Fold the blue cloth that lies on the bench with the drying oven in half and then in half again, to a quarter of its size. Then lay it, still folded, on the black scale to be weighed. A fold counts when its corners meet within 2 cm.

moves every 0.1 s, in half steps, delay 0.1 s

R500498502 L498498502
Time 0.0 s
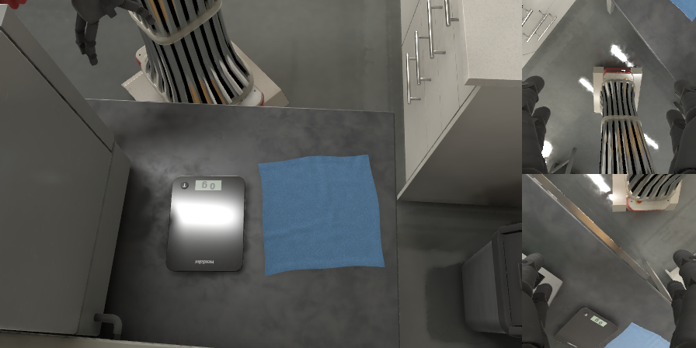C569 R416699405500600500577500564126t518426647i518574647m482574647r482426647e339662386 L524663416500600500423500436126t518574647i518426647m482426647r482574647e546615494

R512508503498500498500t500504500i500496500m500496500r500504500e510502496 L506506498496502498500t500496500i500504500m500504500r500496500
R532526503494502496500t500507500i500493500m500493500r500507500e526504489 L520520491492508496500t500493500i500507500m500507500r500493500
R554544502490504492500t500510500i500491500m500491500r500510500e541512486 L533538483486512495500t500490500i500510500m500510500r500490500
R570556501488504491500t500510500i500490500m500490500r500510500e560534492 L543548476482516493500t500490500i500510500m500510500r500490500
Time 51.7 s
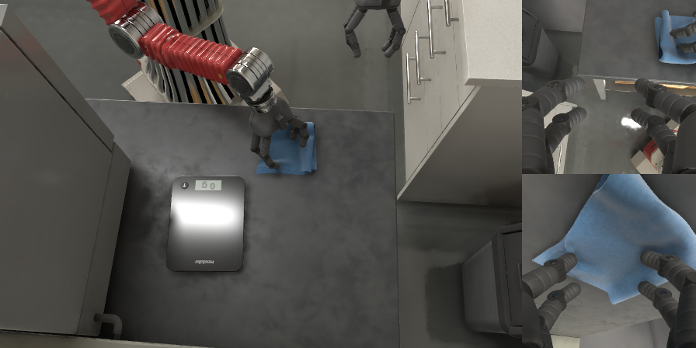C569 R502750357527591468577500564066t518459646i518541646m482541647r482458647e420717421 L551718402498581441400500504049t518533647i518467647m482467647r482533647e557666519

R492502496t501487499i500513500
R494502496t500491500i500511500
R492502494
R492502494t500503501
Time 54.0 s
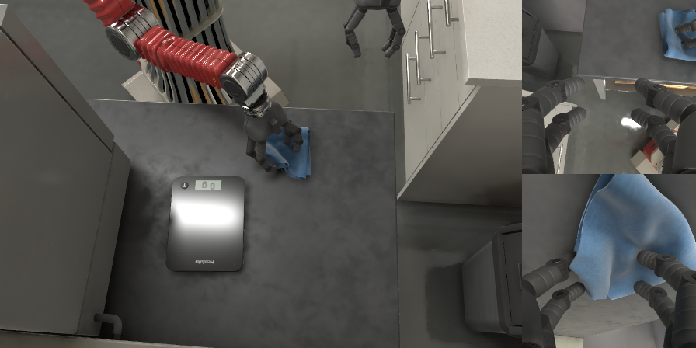C569 R499750355527591468577499564066t518459647i518540647m482539647r482460647e418718420 L551718402498581441400500504049t518533647i518467647m482467647r482533647e557666519

R494494496i500508499
R494494496i500501500m500501500
R494496496i500496501
R494496496i500495501
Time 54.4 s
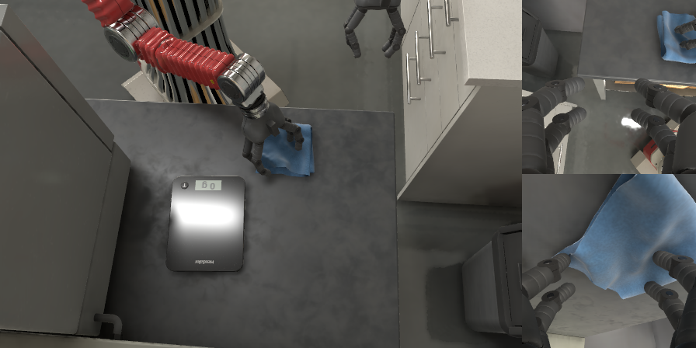C569 R497750354527591468577500564082t518454646i518552646m482547646r482453647e417718419 L551718402498581441400500504049t518533647i518467647m482467647r482533647e557666519

R494498498
hold
hold
R500496500
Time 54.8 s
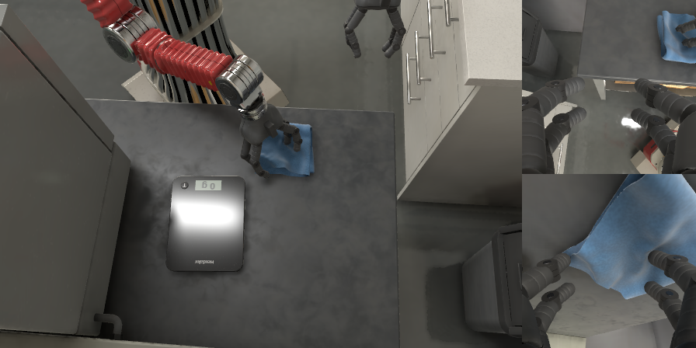C569 R497750353527591468577500564078t518454646i518548647m482547646r482453647e417718419 L551718402498581441400500504049t518533647i518467647m482467647r482533647e557666519

Rm500499500r500501500
R498484500t500503500i500496500m500495500r500504500
R498468502t500507500i500492500m500492500r500507500
R500454506500496502500t500510500i500490500m500489500r500510500
R500448510504490506500t500511500i500489500m500489500r500511500
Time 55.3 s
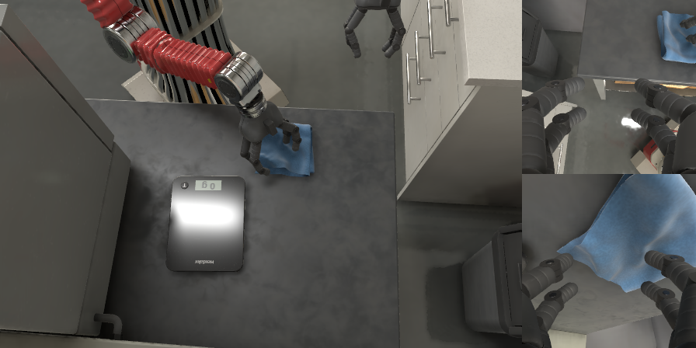C569 R497744353527591468576500565065t518460646i518541647m482540646r482459647e417717418 L551718402498581441400500504049t518533647i518467647m482467647r482533647e557666519

R501456514506482510500t500501500i500498500m500498500r500502500
R501472518509474514500t500512498i500482497m500482497r500518497
R503484522511470516500t500502500i500498500m500498500r500502500
R505488524511470516500t500503500i500497500m500498500r500503500
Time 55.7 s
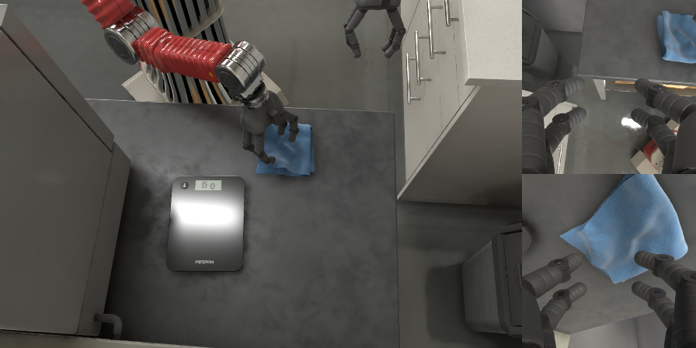C569 R497738357524594476566502575044t518469646i518530646m482529645r482471646e419713414 L551718402498581441400500504049t518533647i518467647m482467647r482533647e557666519

R503494524511472516500t500499501m500504501r500497501
R503494522511472516500m500501501
R503496518508476512500
R501496516506482508500
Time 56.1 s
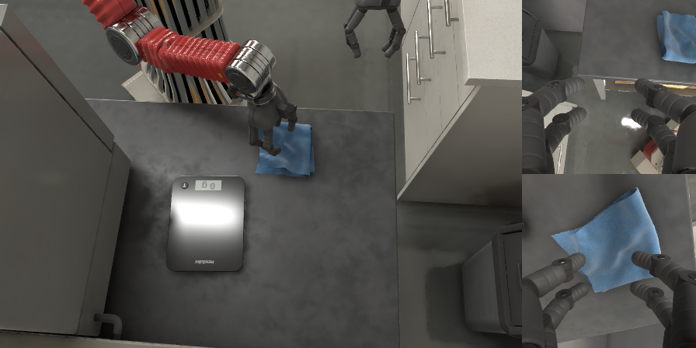C569 R498738361517598488549502587046t518469646i518531646m482531646r482469647e423708411 L551718402498581441400500504049t518533647i518467647m482467647r482533647e557666519

R498496510504490506500
hold
hold
hold
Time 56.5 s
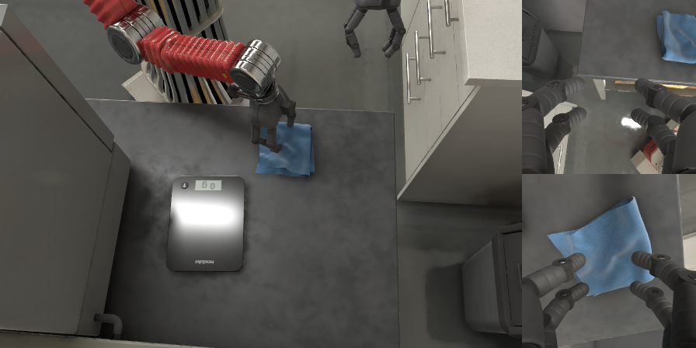C569 R498738363515599491543501590045t518469646i518531646m482531647r482469647e424706410 L551718402497581441400500504049t518533647i518467647m482467647r482533647e557666519

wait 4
R502502504500496502500
R509516514498486506500
R517530523498474512500
R519538529499470516500
R519540529499468516500
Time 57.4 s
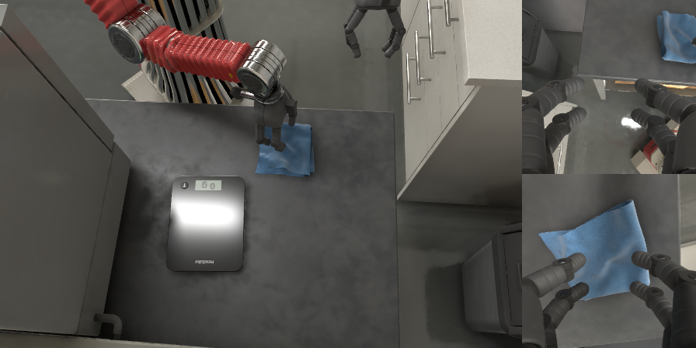C569 R500742365511599492534504594045t518469646i518531646m482531647r482469647e425706410 L551718402498581441400500504049t518533647i518467647m482467647r482533647e557666519

R517538527499472514500
R513528521500478510500
R509520516500484508500
R504516510500490506500
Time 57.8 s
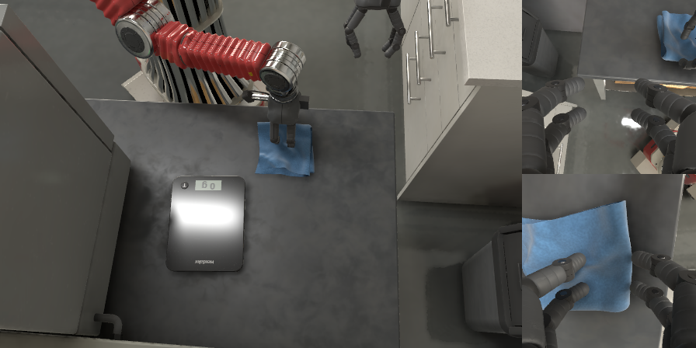C569 R503750371502600493514507599045t518469646i518531646m482531647r482469647e430703411 L551718402498581441400500504049t518533647i518467647m482467647r482533647e557666519

R502510506
R500506502500498500500
hold
Ri500501501m500502501
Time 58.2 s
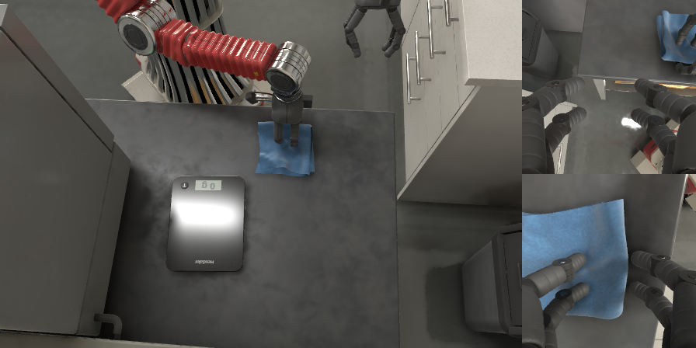C569 R504752372500600493508507599045t518469646i518530646m482529646r482469647e431702412 L551718402498581441400500504049t518533647i518467647m482467647r482533647e557666519

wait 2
Rt500502500i500499501m500499501r500502500
Rt500505500i500496500m500496500r500505500
hold
Rt500505500i500495500m500495500r500505500
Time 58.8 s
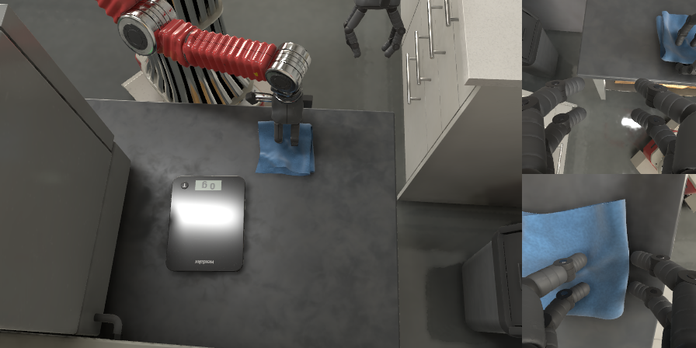C569 R504752372500600494508506599040t518473646i518529646m482528646r482472647e431702412 L551718402498581441400500504049t518533647i518467647m482467647r482533647e557666519

Rt500504500r500505500
Rt500504500i500496500m500496500r500505500
Rt500504500i500496500m500496500r500505500
Rt500504500m500496500r500505500
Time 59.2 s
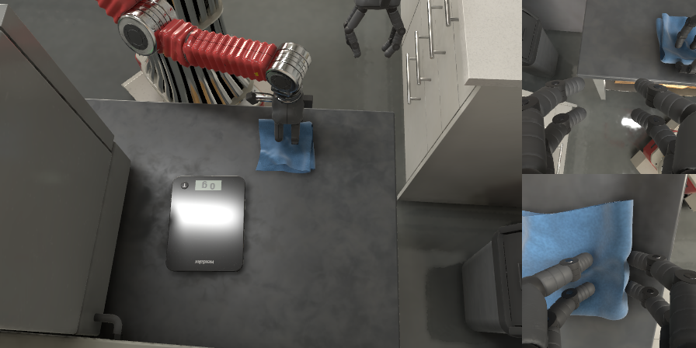C569 R504752372500600494508506599033t518477646i518526646m482525646r482477647e431702412 L551718402498581441400500504049t518533647i518467647m482467647r482533647e557666519

Rt500504500i500496500m500496500r500505500
Rt500504500m500496500r500505500
Rt500504500i500497500m500496500r500505500
R496506502t500504500i500497500r500504500
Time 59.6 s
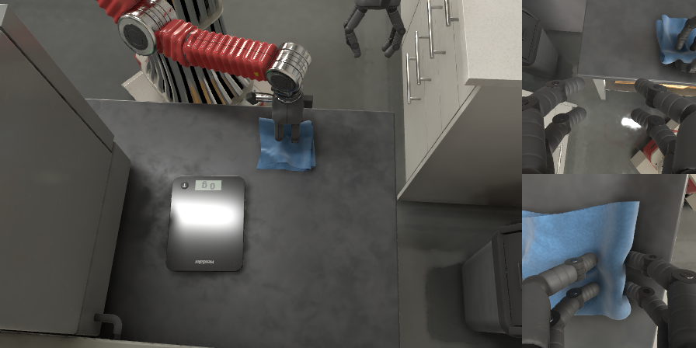C569 R504752372500600493509507599023t518483646i518522646m482520646r482482646e431702412 L551718402498581441400500504049t518533647i518467647m482467647r482533647e557666519

Rt500504500m500496500r500504500
Rt500504501i500497501r500504501
Rt500504501i500497501m500496501r500504501
Rt500505500i500497500m500496500r500504500
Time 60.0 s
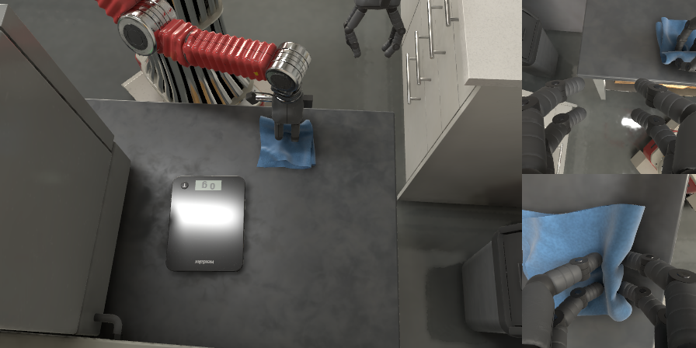C569 R504752372500600493509507599017t518487646i518519646m482517646r482486646e431702412 L551718402498581441400500504049t518533647i518467647m482467647r482533647e557666519

Rt500506500i500495500m500495500r500506500
R498506502t501506500i500495500m500494500
Rt501501500r500506500
R496506502i500494500m500494500r500506500
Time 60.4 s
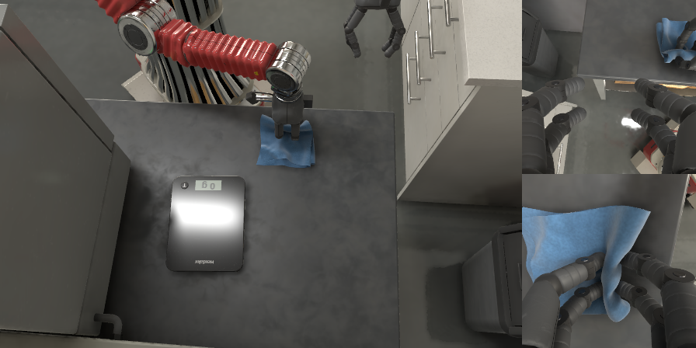C569 R504752372500600492509508599008t518492647i518516647m482513647r482490647e431702412 L551718402498581441400500504049t518533647i518467647m482467647r482533647e557666519

Rt500499499i500494499m500493499r500507499
Ri500494499m500492499r500502499
Ri500493500m500496499
R496506502
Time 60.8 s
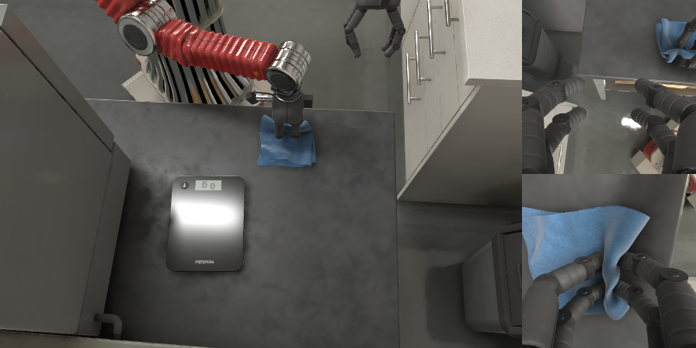C569 R504752372500600493509507599006t519490647i518512647m482510648r482490648e431702412 L551718402498581441400500504049t518533647i518467647m482467647r482533647e557666519

Ri500493499
Ri500492498r500502499
Rt500503499i500495498m500495498r500504499
Rt500517492i500475487m500475487r500524488
Rt500529483i500460472m500459472r500540473
Rt500535475i500454460m500452459r500546461
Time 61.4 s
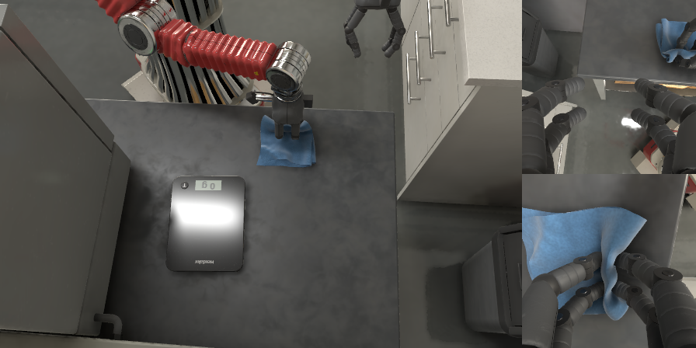C569 R504752372500600493509507599003t518489647i518508647m482509647r482491647e431702412 L551718402498581441400500504049t518533647i518467647m482467647r482533647e557666519

Rt500535476i500455462m500452460
Rm500453461r500545463
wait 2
R496490498498502498500
R496474494494502498500
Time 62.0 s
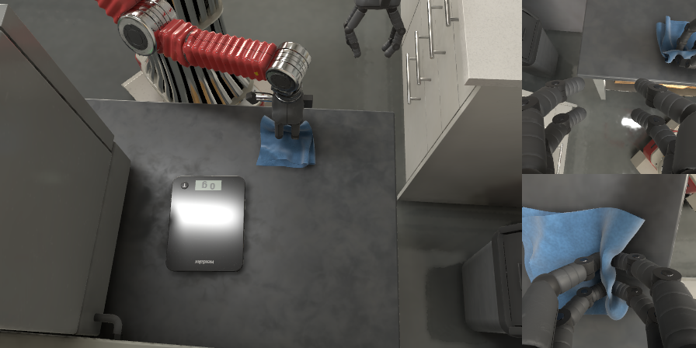C569 R504751372500600492509508599000t518491646i518507646m482508647r482492646e431702412 L551718402498581441400500504049t518533647i518467647m482467647r482533647e557666519

R498454488492502496500
R497436482488500495500
R493428476486500497500
R489426468484500499500
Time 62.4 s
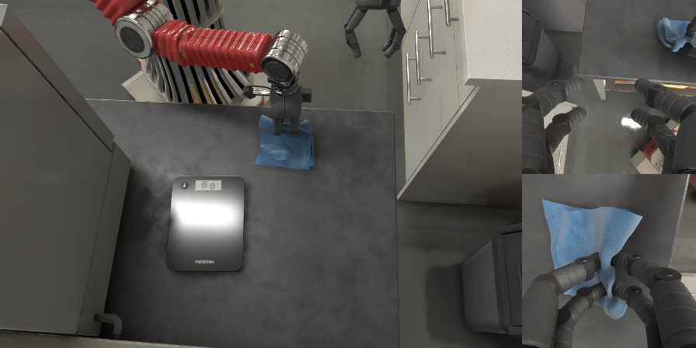C569 R504742369503599486509514599000t518490646i518507646m482508647r482492646e429702410 L551718402497581441400500504049t518533647i518467647m482467647r482533647e557666519

R487428465482500501500
R482432459480500503500
R480438455482500505500
R476442449482500507500
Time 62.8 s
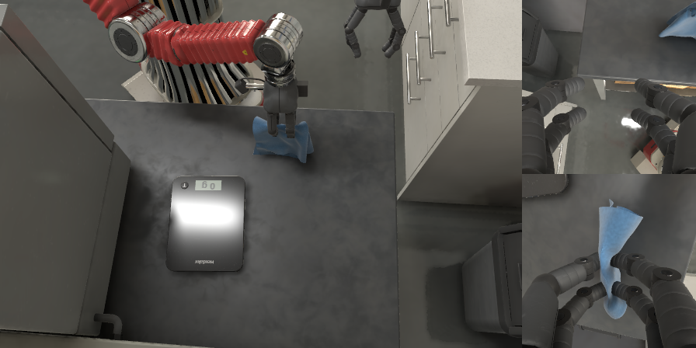C569 R500726359501596471509528595000t518490646i518507646m482508647r482492646e428697404 L551718402497581441400500504049t518533647i518467647m482467647r482533647e557666519

R472448443482500511500
R470456445482500511500
R470464449484498511500
R474474459486498509500
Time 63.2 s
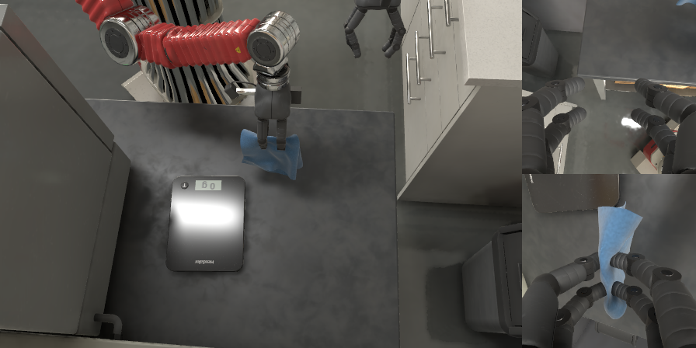C569 R495718348495592461507539592000t518490646i518506645m482508647r482492646e426693399 L551718402497581441400500504049t518533647i518467647m482467647r482533647e557666519

R485482475
R494492492496500502500
hold
hold
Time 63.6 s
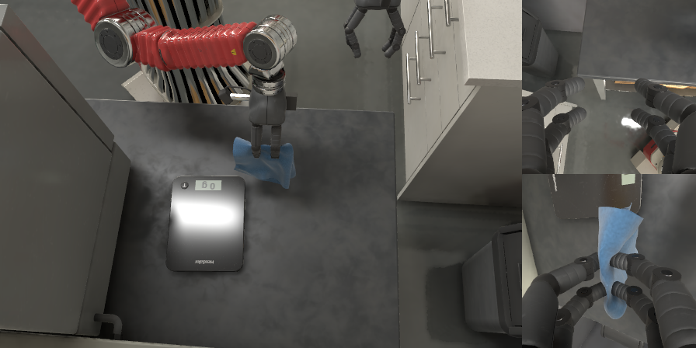C569 R492715343492590457505544590000t518490646i518506645m482508647r482492646e425691396 L551718402497581441400500504049t518533647i518467647m482467647r482533647e557666519

hold
hold
hold
hold
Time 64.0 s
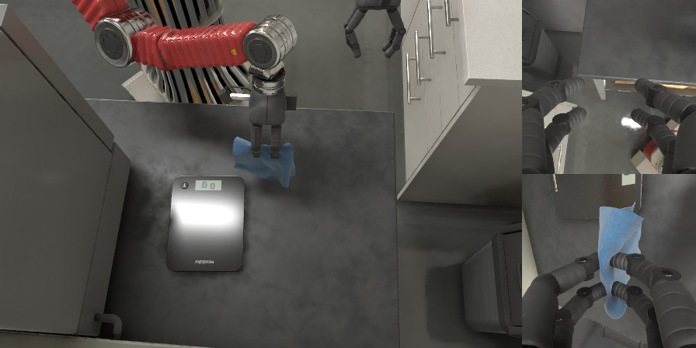C569 R492715343492590457505544590000t518490646i518506645m482508647r482492646e425691396 L551718402498581441400500504049t518533647i518467647m482467647r482533647e557666519

hold
hold
hold
hold
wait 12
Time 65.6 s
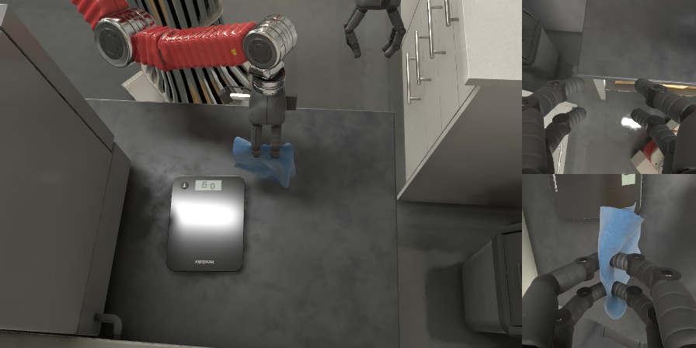C569 R492715343492590457505544590000t518490646i518506645m482508647r482492646e425691396 L551718402497581441400500504049t518533647i518467647m482467647r482533647e557666519

hold
hold
hold
hold
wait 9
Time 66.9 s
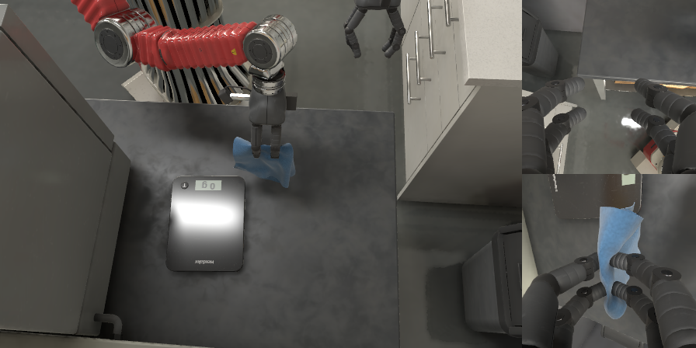C569 R492715343492590457505544590000t518490646i518506645m482508647r482492646e425691396 L551718402498581441400500504049t518533647i518467647m482467647r482533647e557666519

hold
hold
hold
hold
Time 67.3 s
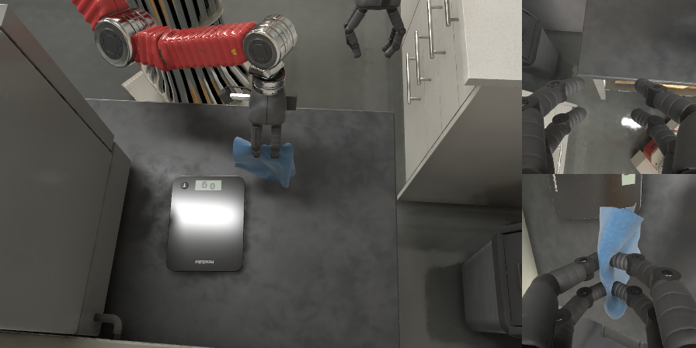C569 R492715343492590457505544590000t518490646i518506645m482508647r482492646e425691396 L551718402497581441400500504049t518533647i518467647m482467647r482533647e557666519

hold
Re508508510
R500496502e517516523
Re521518529
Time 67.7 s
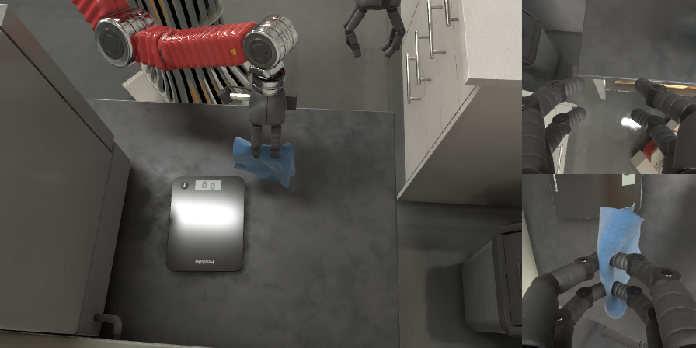C569 R492715343492590456505544590000t518490646i518506645m482508647r482492646e425691397 L551718402498581441400500504049t518533647i518467647m482467647r482533647e557666519

Re521516531
Re523516533
Re521514531
Ri500456464
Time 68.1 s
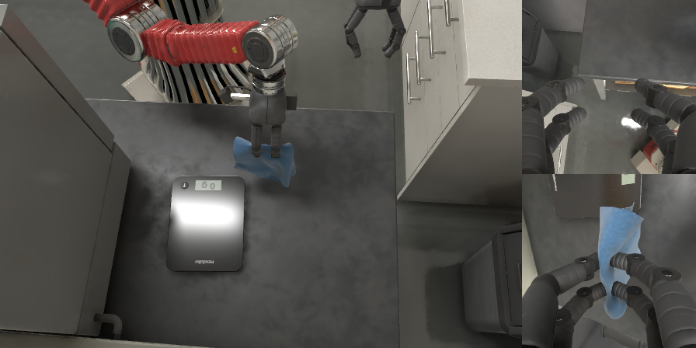C569 R492715343493590457505543590000t518490646i518506645m482508647r482492646e430695403 L551718402498581441400500504049t518533647i518467647m482467647r482533647e557666519

hold
hold
hold
hold
hold
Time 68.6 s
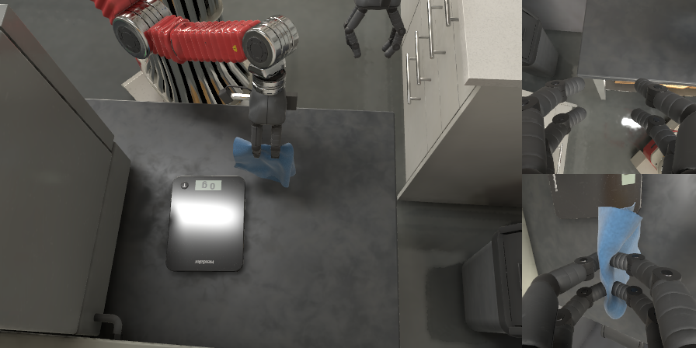C569 R492715343492590457505544590000t518490646i518506645m482508647r482492646e431695406 L551718402497581441400500504049t518533647i518467647m482467647r482533647e557666519

hold
hold
hold
hold
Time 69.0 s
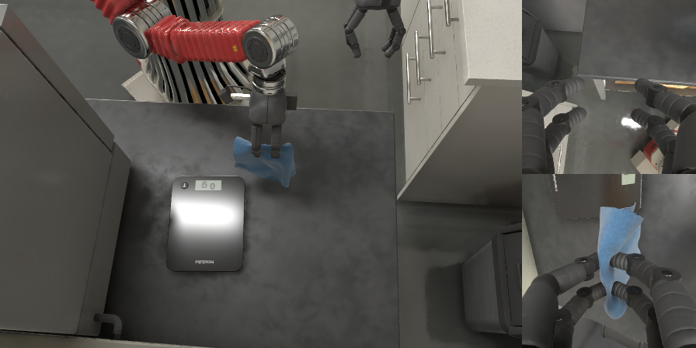C569 R492715343492590457505544590000t518490646i518506645m482508647r482492646e431695406 L551718402497581441400500504049t518533647i518467647m482467647r482533647e557666519

R487496481496500502500
R476498457492500504500
R463498437488500506500
R457498428486500507500
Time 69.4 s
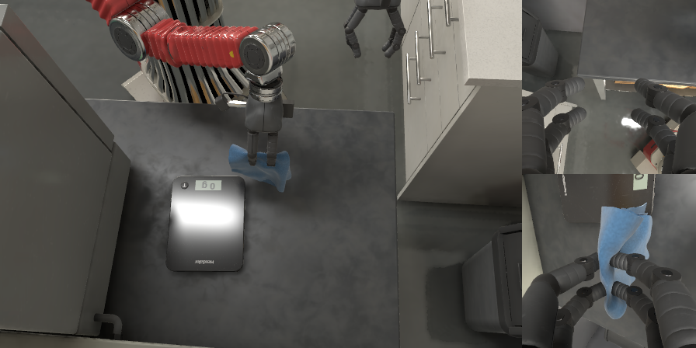C569 R488716335490587453503548588000t518490646i518506645m482508647r482492646e429694402 L551718402497581441400500504049t518533647i518467647m482467647r482533647e557666519

R457496426486500507500
R455496424486500509500
R455496426486500509500
R453498424486500509500
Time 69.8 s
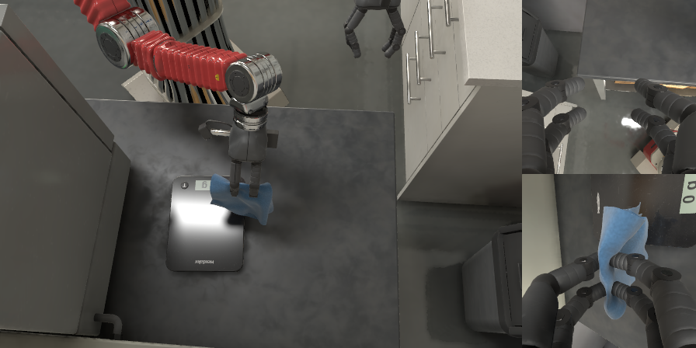C569 R480715321485583446501555583000t518490646i518506645m482508647r482492646e425692398 L551718402498581441400500504049t518533647i518467647m482467647r482533647e557666519

R453498426486500509500
R449498426488500508500
R449498428488502508500
R449500428488502510500
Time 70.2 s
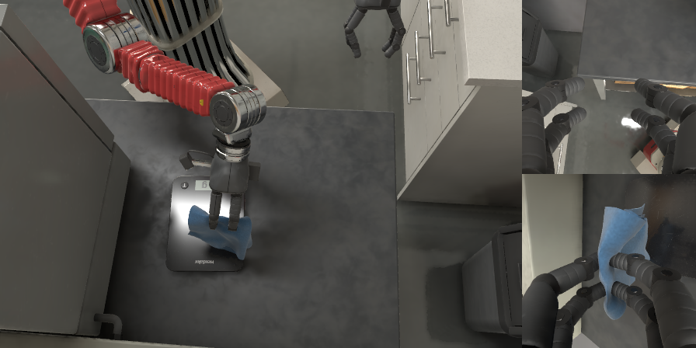C569 R469716304480577439497562579000t518490646i518506645m482508646r482492646e420689392 L551718402498581441400500504049t518533647i518467647m482467647r482533647e557666519

R447504432491500512500
R448508442495500512500
R463528478502502510500
R483546517510504506500
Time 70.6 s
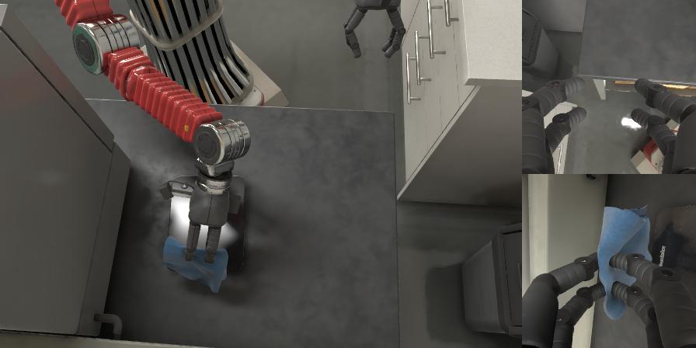C569 R458718291472572436492565576000t518490646i518506645m482508646r482492646e417683388 L551718402498581441400500504049t518533647i518467647m482467647r482533647e557666519

R494560546516502499500
R498558558518500495500e487554523
R497556566520500491500
R501552570522500489500
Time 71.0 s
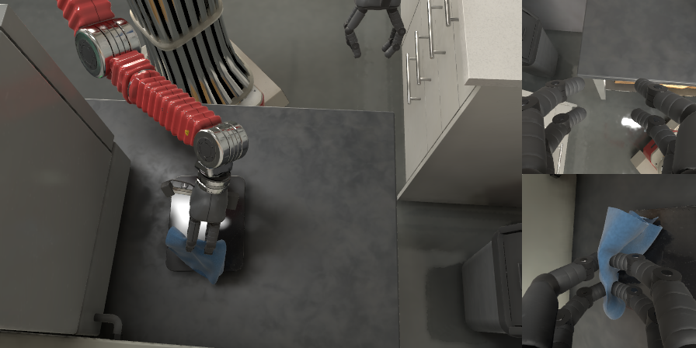C569 R457731301473579445494556583000t518490646i518506645m482508646r482492646e416690390 L551718402498581441400500504049t518533647i518467647m482467647r482533647e557666519

R499548572523500487500
R499542572523500487500
R497534566522500489500
R498522554518500489500
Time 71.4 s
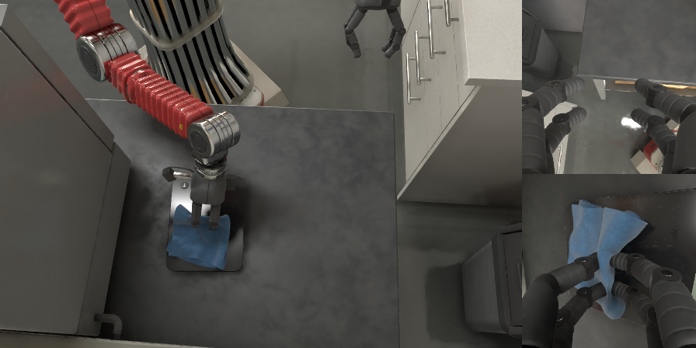C569 R457741316480589459498542591000t518490646i518506645m482508647r482492646e411701396 L551718402497581441400500504049t518533647i518467647m482467647r482533647e557666519

R500512540514500491500
R499508526510500496500
R499502514506500498500
hold
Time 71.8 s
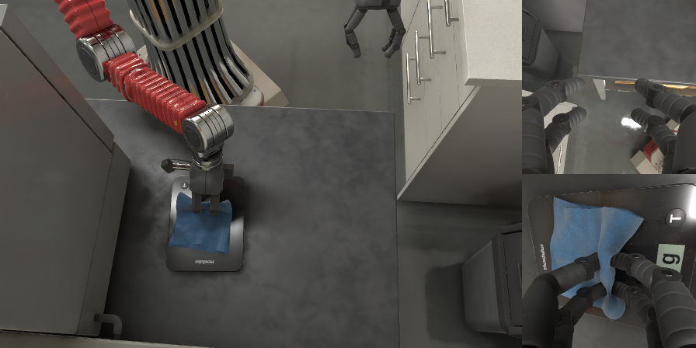C569 R458745324485593466500534594000t518490646i518506645m482508647r482492646e408706399 L551718402497581441400500504049t518533647i518467647m482467647r482533647e557666519

hold
hold
hold
hold
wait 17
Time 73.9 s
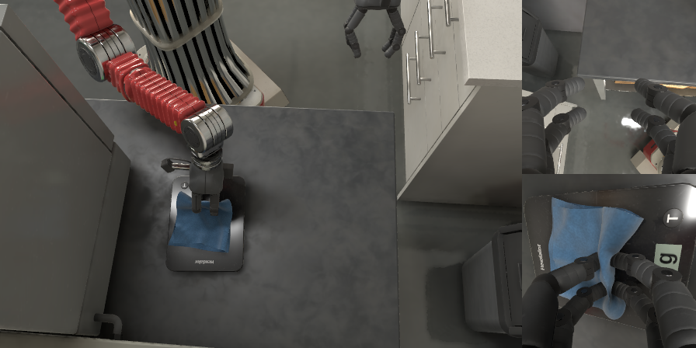C569 R458745324485593467500533594000t518490646i518506645m482508647r482492646e408706399 L551718402498581441400500504049t518533647i518467647m482467647r482533647e557666519

hold
hold
hold
hold
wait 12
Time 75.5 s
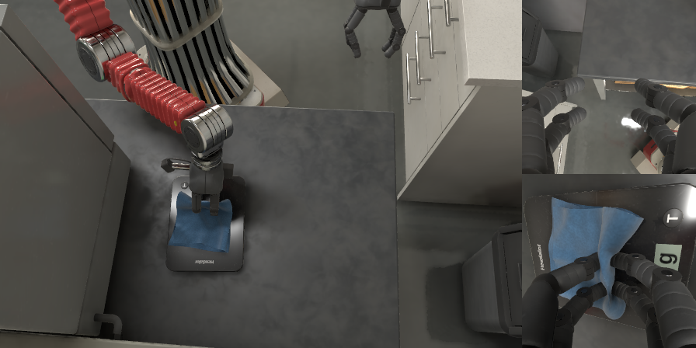C569 R458745324485593467500533594000t518490646i518506645m482508647r482492646e408706399 L551718402498581441400500504049t518533647i518467647m482467647r482533647e557666519

hold
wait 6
Rt500524485i500467477m500464475r500534476
Rt500500496i500496495m500494493r500505494
Rt500480500i500522501m500520500r500479500
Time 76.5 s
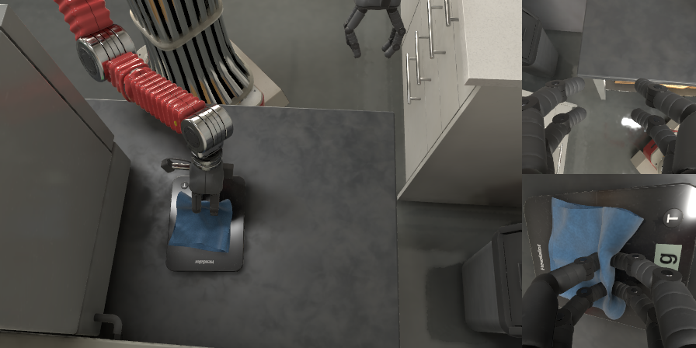C569 R458745324485593467500533594002t518489646i518506645m482509646r482492645e408706399 L551718402498581441400500504049t518533647i518467647m482467647r482533647e557666519

Rt500477501i500528501m500526500r500474501
Rt500478501i500528502m500528501r500472502
Rt500492501i500513501m500513501r500487501
Rt500499500i500503500m500503500r500497500
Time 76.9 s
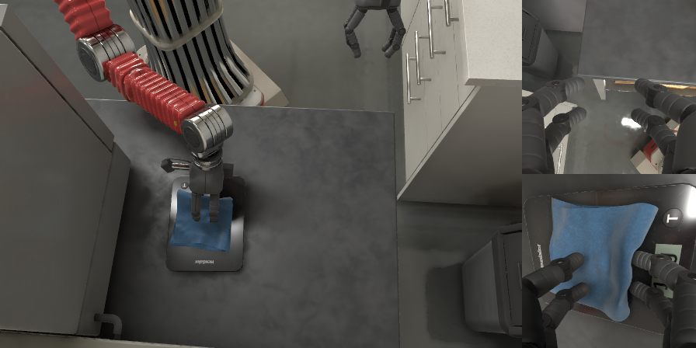C569 R458744324485593467500533594053t518465646i518534646m482534646r482465646e408706399 L551718402498581441400500504049t518533647i518467647m482467647r482533647e557666519

hold
R498496502t500501500i500499500m500499500
R498494502
R498492502
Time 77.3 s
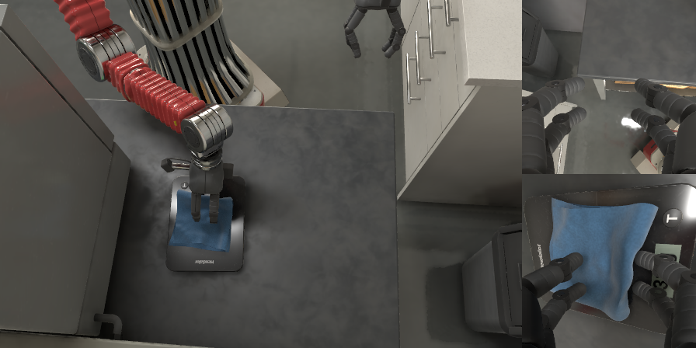C569 R458744324485593467500533594051t518467647i518533646m482534646r482466646e408706399 L551718402497581441400500504049t518533647i518467647m482467647r482533647e557666519

R500490500
R500488500
R500486502
R498480502
